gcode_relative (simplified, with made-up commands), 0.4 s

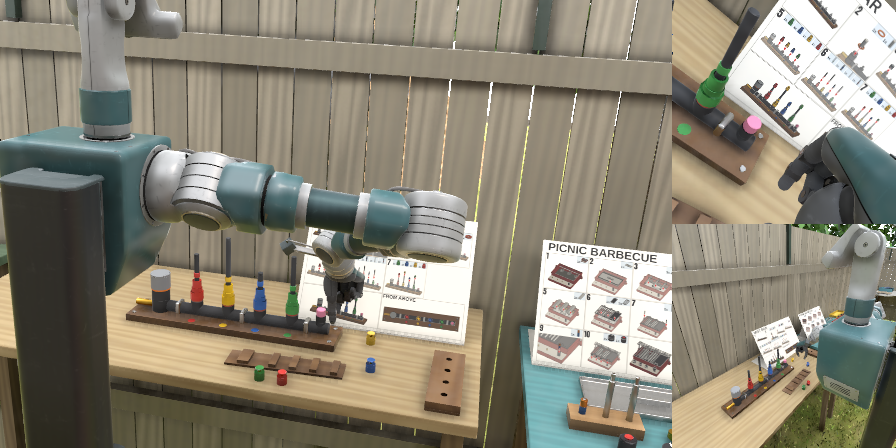R 427 -299 125, 0 0 -100, 100 0 0, 19, tips 15 23 125, 15 71 125, 6 44 74, -10 40 66, -22 39 59. Base. Camera -869 -568 745, 93 20 -30, 22 -97 5

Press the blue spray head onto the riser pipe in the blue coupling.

G91 G1 X-1.4 Y-60.8 Z-27.7 A0.0 B0.0 C0.0 S19.2
